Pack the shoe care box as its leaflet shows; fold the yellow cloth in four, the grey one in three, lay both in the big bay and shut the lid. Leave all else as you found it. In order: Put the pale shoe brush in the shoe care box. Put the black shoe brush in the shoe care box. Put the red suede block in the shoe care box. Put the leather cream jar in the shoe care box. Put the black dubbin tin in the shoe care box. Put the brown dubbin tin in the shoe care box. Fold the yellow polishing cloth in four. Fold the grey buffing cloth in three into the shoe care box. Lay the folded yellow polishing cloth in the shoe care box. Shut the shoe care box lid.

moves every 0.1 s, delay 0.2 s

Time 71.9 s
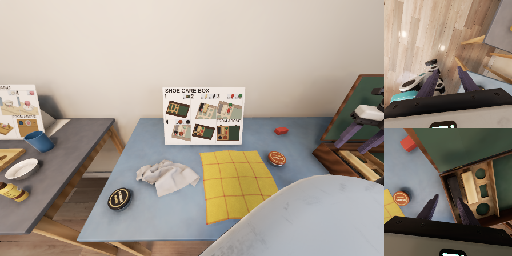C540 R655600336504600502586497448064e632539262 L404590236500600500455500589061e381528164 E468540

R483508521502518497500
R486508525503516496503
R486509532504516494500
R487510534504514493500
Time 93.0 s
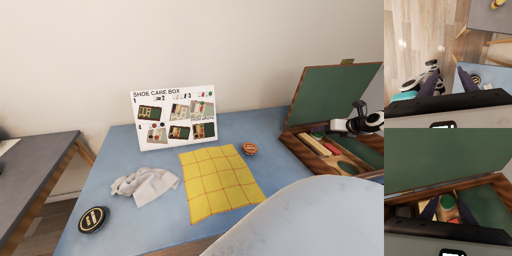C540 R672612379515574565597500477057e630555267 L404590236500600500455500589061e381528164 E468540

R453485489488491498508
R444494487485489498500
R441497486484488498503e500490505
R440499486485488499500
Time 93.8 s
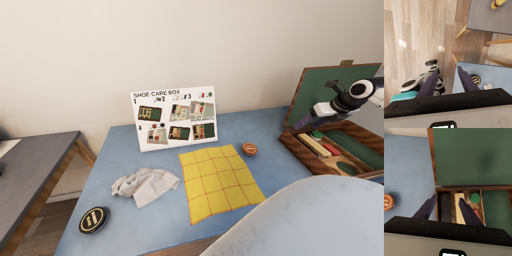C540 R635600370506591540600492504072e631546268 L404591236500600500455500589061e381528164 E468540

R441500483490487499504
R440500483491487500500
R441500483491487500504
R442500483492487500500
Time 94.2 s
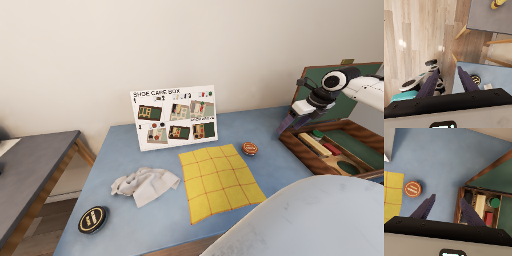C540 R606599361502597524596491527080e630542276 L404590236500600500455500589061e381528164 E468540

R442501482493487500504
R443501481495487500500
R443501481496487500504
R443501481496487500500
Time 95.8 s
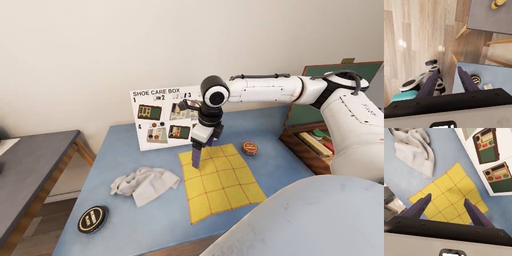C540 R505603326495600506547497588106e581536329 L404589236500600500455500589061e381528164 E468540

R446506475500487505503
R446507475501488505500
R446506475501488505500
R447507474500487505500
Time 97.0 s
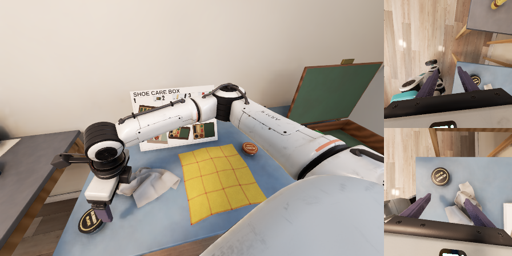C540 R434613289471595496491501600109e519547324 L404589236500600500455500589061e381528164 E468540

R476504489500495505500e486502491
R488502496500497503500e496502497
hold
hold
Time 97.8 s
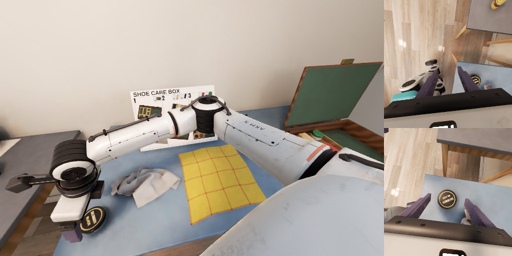C540 R420615282463593492480500598109e512549320 L404589236500600500455500589061e381528164 E468540

R498526499
R499522499500500500495
R500514500
R500506500500500500475
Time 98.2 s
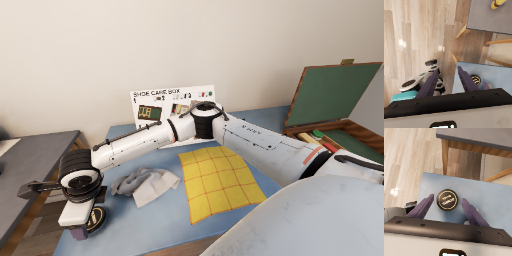C540 R419624281464593492479500598085e511555318 L404589236500600500455500589061e381528164 E468540

hold
hold
hold
R500499500
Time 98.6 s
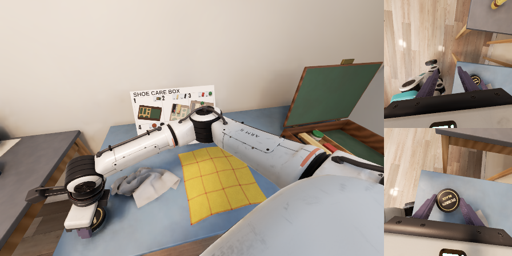C540 R419627281464593492479500598073e511555318 L404590236500600500455500589061e381528164 E468540

R500489500
R501476501
R507464505500501500500e504479507
R515459509500503498500e511474511
R529466517500505496500e521479515
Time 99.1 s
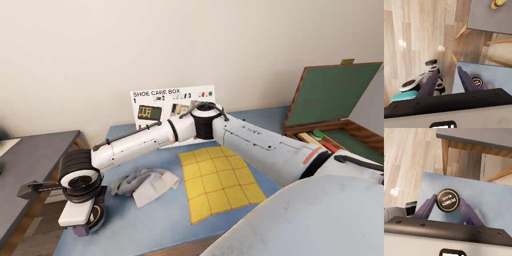C540 R421617282464593493480500598073e513550320 L404590236501600500455500589061e381528164 E468540

R542479525500506494500e531485518
R548487529500507493500e536488518
R551490530500507493500e538489516
R552491530501507493500e540490514
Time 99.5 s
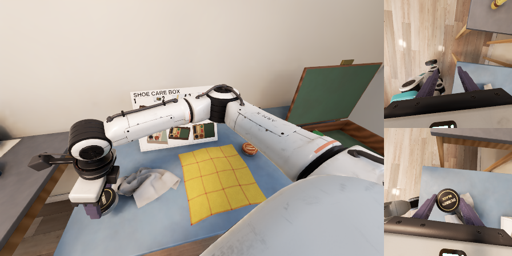C540 R437607292470595496489501599073e525543327 L404590236500600500455500589061e381528164 E468540

R553492529501508493500e543491511
R554492527500508493500e543490508
R554493525499508493500
R555493525499508494500
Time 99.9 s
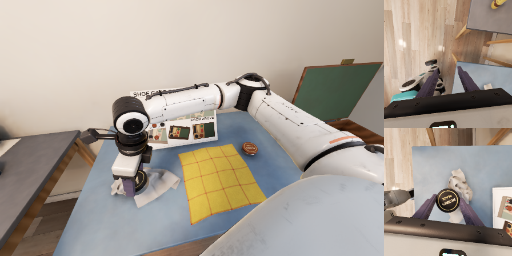C540 R460602305479598500501500600073e545538333 L404589236501600500455500589061e381528164 E468540

R556494524500508495500
R556494523500508495500
R556494521499508495500e549494491
R556495520499508495500
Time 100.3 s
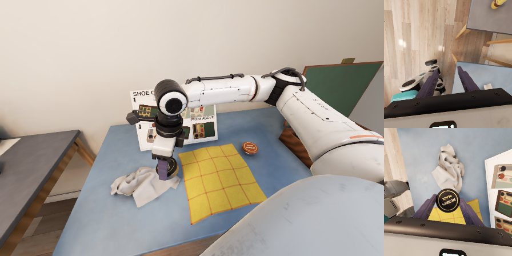C540 R485599315485599501513501599073e567536332 L404589236501600500455500589061e381528164 E468540

R557496518500508496500
R557496516500508497500
R557496515499508498500
R557496514499508498500
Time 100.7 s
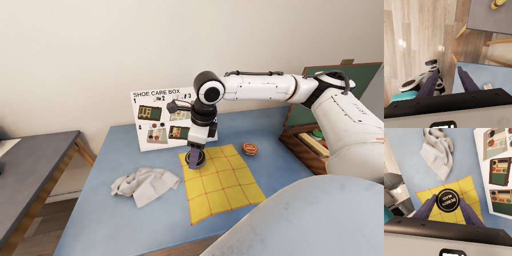C540 R510597324490600502525500597073e591537325 L404590236501600500455500589061e381528164 E468540

R558497514500508498500
R558497512500508498500
R558498509500508499500
R557499508501508500500
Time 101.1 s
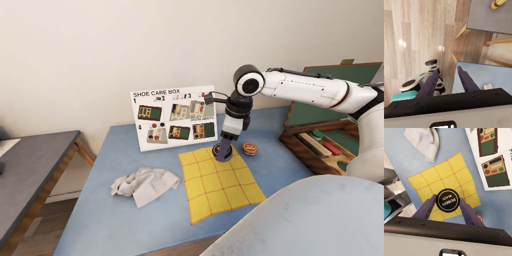C540 R535596329492600502537501593073e613538308 L404590236501600500455500589061e381528164 E468540

R558499507501508501500e531506450
R558499506501508501500e525509450 Le500501500
R557499505501508501500e519509452
R557500504501508502500e515507452
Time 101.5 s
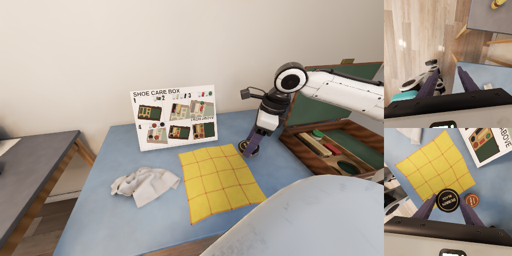C540 R561595333491599505548501588073e627541285 L404589236501600500455500589061e381528164 E468540

R558501502502508502500e511507452
R557501501502508503500e507507456
R557501500502508503500e504508460
R557502499503508503500e501506466
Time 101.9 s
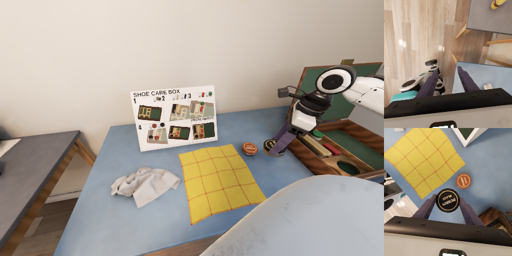C540 R587596334486599508559501581073e632545264 L404590236500600500455500589061e381528164 E468540

R557501498503508503500e500506468
R557502496503508504500e498508475
R556503495504508504500
R556504494504508504500
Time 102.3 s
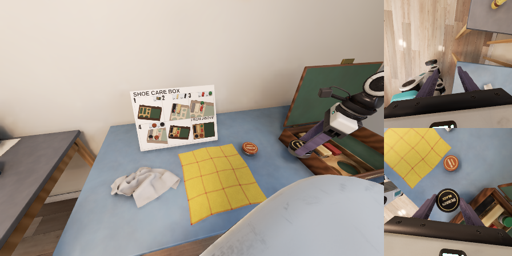C540 R613596333481597514568502573073e632548250 L404589236500600500455500589061e381528164 E468540

R556504492504508504500
R556503492505508504500
R554505493505507504500e499508499
R544515495504506504500
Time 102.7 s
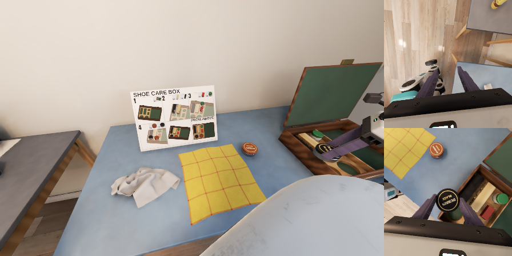C540 R638599329476594523576503565073e631550243 L404590236501600500455500589061e381528164 E468540

R531525497502505502500
R516526498501503500500
R505522500
R500512501
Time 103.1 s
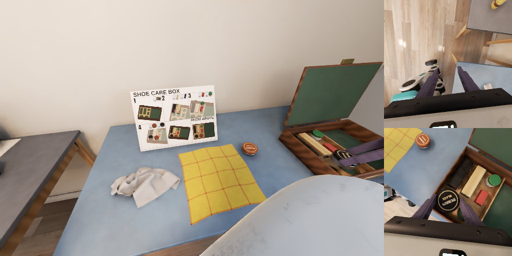C540 R652608327473592529580504560073e630555244 L404590236500600500455500589061e381528164 E468540

R499503501
hold
hold
hold
hold
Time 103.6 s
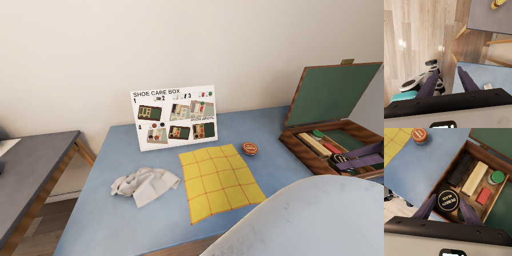C540 R652611327474592529580504560073e630556244 L404590236500600500455500589061e381528164 E468540

hold
R500499500
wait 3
R500508500
R500517500
R500521499
R500520499
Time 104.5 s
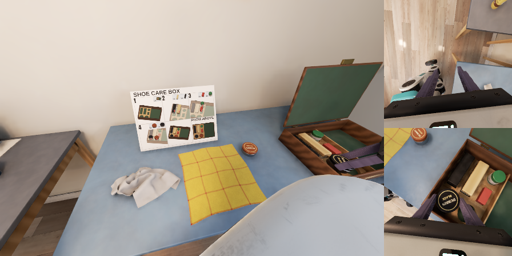C540 R652614327474592529580504560073e630557244 L404590236500600500455500589061e381528164 E468540

R500516499
R500512499
R500510500
R500509500
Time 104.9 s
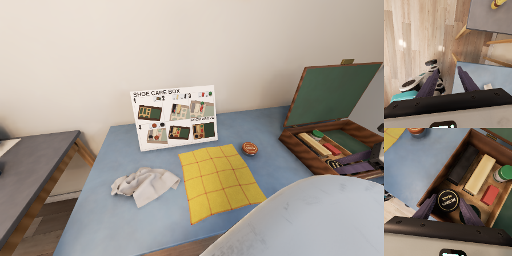C540 R652622327474592529580504560073e629560244 L404590236500600500455500589061e381528164 E468540

R500505500
hold
hold
R499500500500500500510
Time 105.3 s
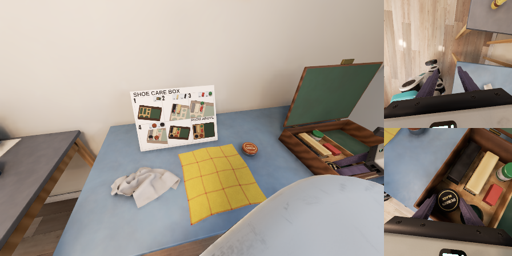C540 R652625327474592529580504560073e629561244 L404590236500600500455500589061e381528164 E468540

R499500500500500500505
R500500500
hold
hold
hold
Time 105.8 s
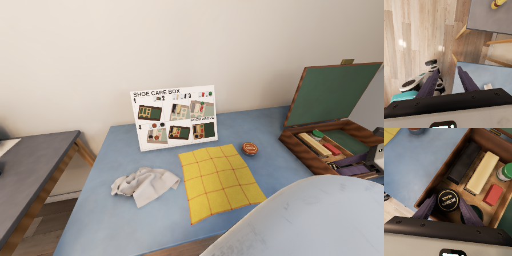C540 R652625327474592529580504560079e629561244 L404590236500600500455500589061e381528164 E468540

hold
hold
R500493500
R501482500
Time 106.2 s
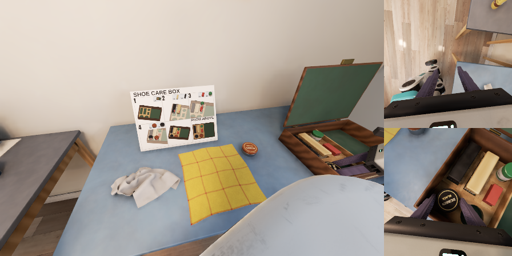C540 R652625327474592529580504560078e629561244 L404590236500600500455500589061e381528164 E468540

R501470500
R501459501
R494458504497501498504
R480464508492503495500
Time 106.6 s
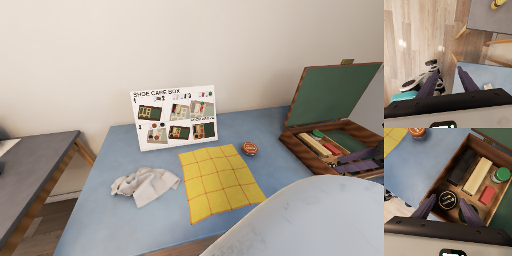C540 R653612327474592529580503559078e630556244 L404590236500600500455500589061e381528164 E468540

R468475512488505492509e505480514
R462486515487506491500e504484520
R463494514489506493504
R469497512492505495500
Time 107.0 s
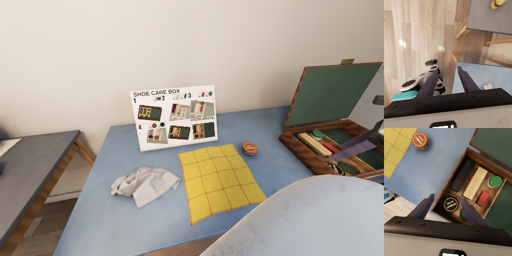C540 R642600331485597518584503554087e632548247 L404589236500600500455500589061e381528164 E468540

R471499511494504496504
R467500513495505497500
R466501513496505498504
R469502512497504499500
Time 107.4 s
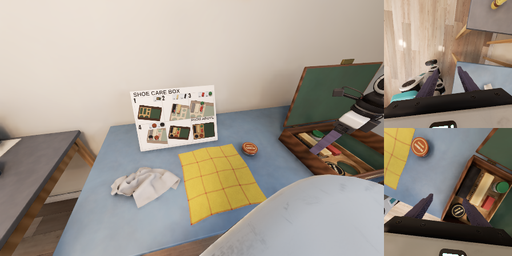C540 R626599338495600506589502546095e632543259 L404590236500600500455500589061e381528164 E468540

R470504512498504499504
R467506514499505499500e497501521
R466507514500505500503e496502522
R468507514500505501500e496500520
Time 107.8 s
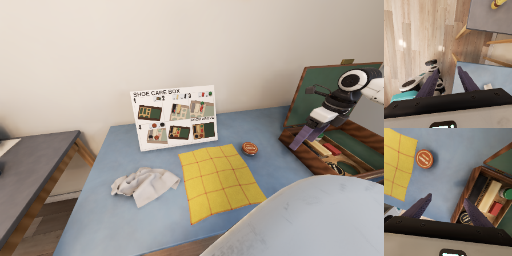C540 R611601343498600503592501539103e632542269 L404590236500600500455500589061e381528164 E468540

R469508513500505501500e495499521
R468510513500504501500
R468511513500504500500
R469512513500505500500
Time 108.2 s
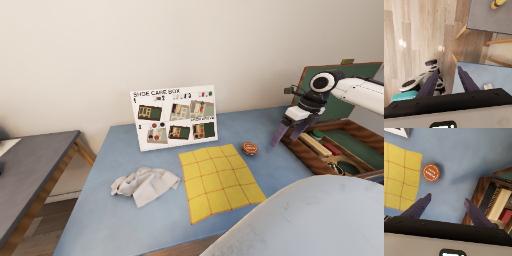C540 R597605349497600503595502532106e629541279 L404589236500600500455500589061e381528164 E468540

R467515514500505500500
R463519515499505499500
R465518514498505499500
R473514512498504499500
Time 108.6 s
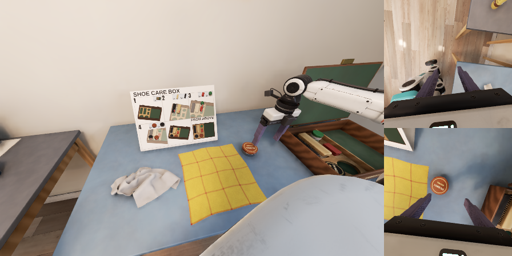C540 R582612355499600502597501525106e624540292 L404589236500600500455500589061e381528164 E468540

R484509507499503499500
hold
R499500500
hold
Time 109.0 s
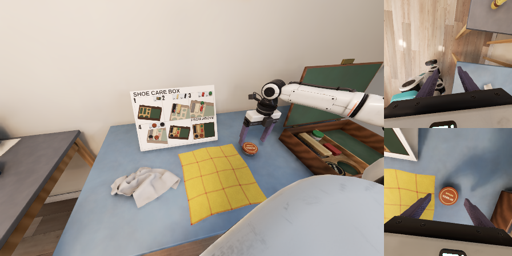C540 R574616359501600499598500520106e619540300 L404589236500600500455500589061e381528164 E468540

hold
R501512500500500500492
R502523499500500500483
R502526499
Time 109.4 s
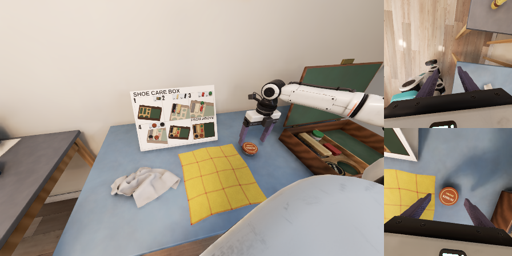C540 R574618359500600500598500520106e619540300 L404589236500600500455500589061e381528164 E468540

R501523499501500501491
R500514500
R500506500500500500500
hold
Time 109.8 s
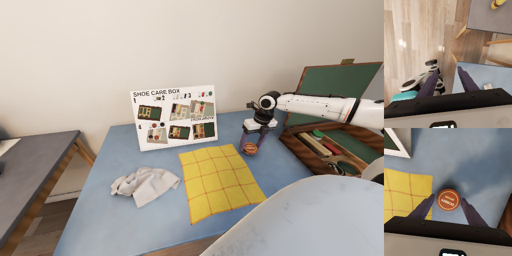C540 R575627358500600500598500520085e619541300 L404589236500600500455500589061e381528164 E468540

hold
R500499500500500500475
hold
R500500500
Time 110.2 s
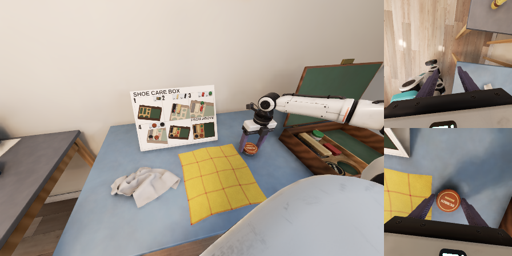C540 R574628358500600500598500520074e618541301 L404589236500600500455500589061e381528164 E468540

hold
R500498500
R500489500
R500478500
R501468500
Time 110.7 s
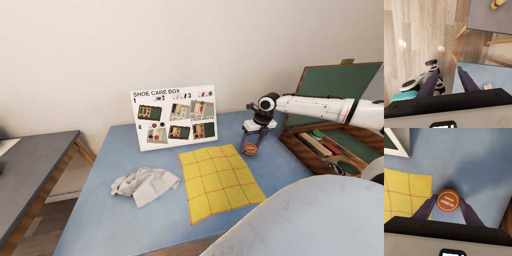C540 R575627358500600500598500520074e619541300 L404589236500600500455500589061e381528164 E468540

R502462500500499500500
R505466499500498500500
R509473499500497500500
R513479499499496500500
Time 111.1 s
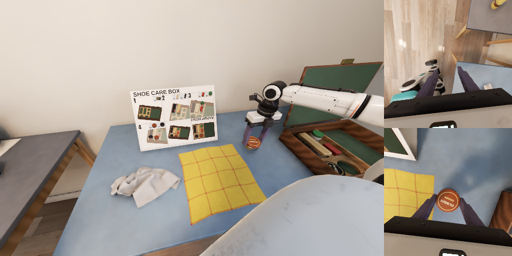C540 R575613358500600500598500521074e621540298 L404589236500600500455500589061e381528164 E468540

R516481499499495500500
R517483499500495500500
R517483499500495499500
R518483498500495499500
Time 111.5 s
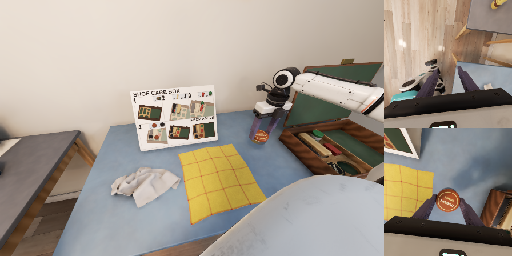C540 R581603358499600500596501528074e623540294 L404589236500600500455500589061e381528164 E468540

R517483499500495500500
R516484499500496500500e503504495 Le500499500
R514486499500497500500
R508492499500498500500
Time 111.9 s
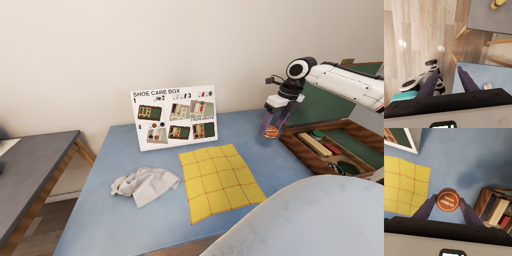C540 R589596357500600500594500535074e624540291 L404589236500600500455500589061e381528164 E468540

hold
hold
hold
hold
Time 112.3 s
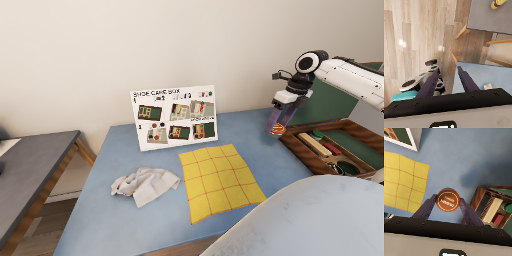C540 R592593357500600500593500537074e624541291 L404590236500600500455500589061e381528164 E468540

B500500496
B500500484
B500500467
R501500500 B500500452
L501500501 B500500442
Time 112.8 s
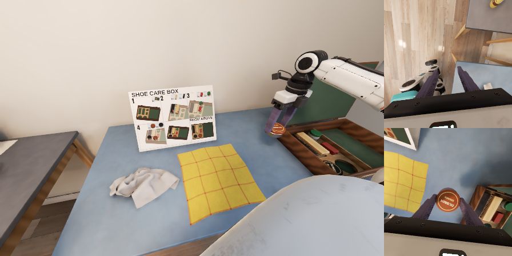C540 R592593357500600500593500537074e626541289 L404590236501600500455500589061e381528166 E468540

R501499499 B500500436
B500500436
B500500441
B500500451
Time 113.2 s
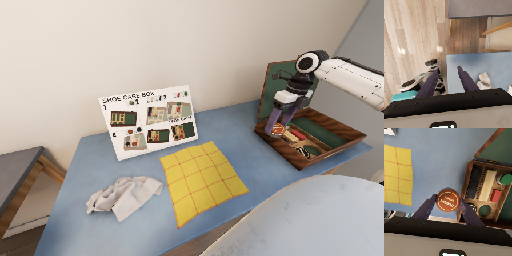C540 R592593357500600500593500537074e626541287 L404590236500600500455500589061e380528168 E468540

B500500464
R499500501 B500500481
L499500499
R498499501
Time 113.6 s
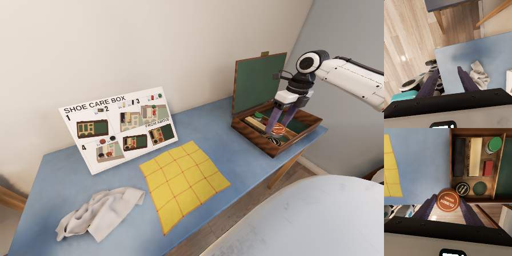C540 R592593357499600500593501537074e625541290 L404590236500600500455500589061e381528165 E468540

R499499500500500499500
hold
hold
R510502504500499500500
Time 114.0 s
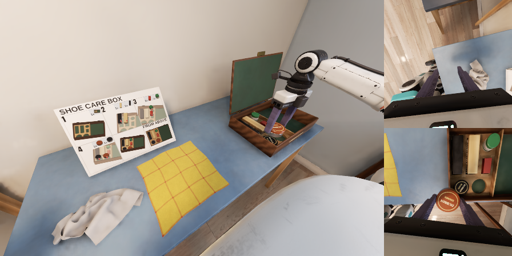C540 R592593357500600500593500537074e624541291 L404590236500600500455500589061e381528164 E468540

R520503508500497500500
R525504508500497500500
R527505506501497500500
R527504505501497500500
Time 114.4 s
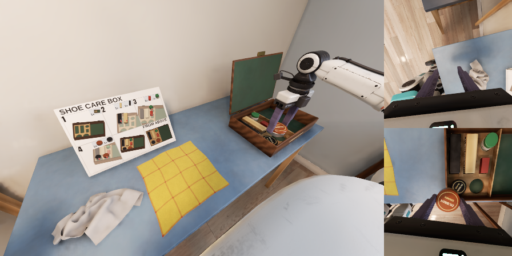C540 R598594359500600499592500540074e625540290 L404590236500600500455500589061e381528164 E468540

R528504504500497499500
R528505506500496499500
R527505508500496500500
R525504511500497500500
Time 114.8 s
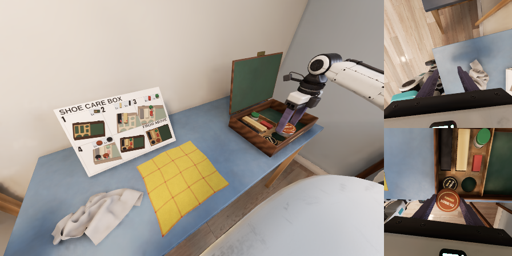C540 R610596361500600500590500544074e625540289 L404590236500600500455500589061e381528164 E468540

R522504514501497499500
R517504519501497499500
R513504523500497499500
R509504525500497499500
